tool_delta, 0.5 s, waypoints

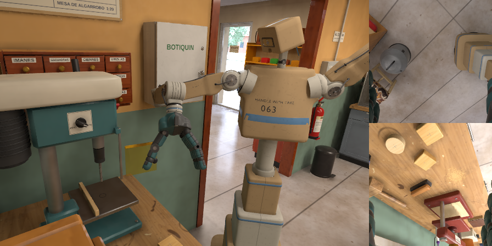R -19 407 750, 4 87 -49, 99 3 13, 156, tips 0 -96 181, 43 93 184, 14 93 184, -14 93 184, -43 93 184. L 1040 39 758, 0 100 0, -99 0 14, 156, tips 0 97 180, 43 -93 183, 14 -93 183, -14 -93 183, -43 -93 183. Camera 755, 1 32 95, 100 -4 0

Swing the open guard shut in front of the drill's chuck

R503496488499499500500t500500500i500500500m500500500r500500500l500500500 L502498501500500500500
